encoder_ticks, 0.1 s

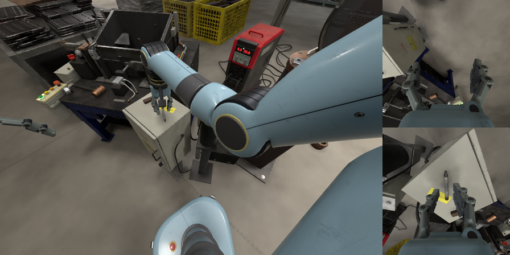R joints 24 -9 68 -5 -87 22, 522 -149 865, 8 6 -99, 32 95 8, 33. L joints 26 0 86 0 -112 0, 501 241 972, 0 0 -100, 0 100 0, 104. Torso joints 607. Camera 131 -40 1276, 48 -32 -82, -55 -84 0
2324,1944,2817,1988,1058,2299,33,2338,2047,3032,2047,777,2048,104,607

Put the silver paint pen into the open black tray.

2323,1945,2816,1990,1063,2299,33,2339,2048,3031,2047,777,2048,104,607
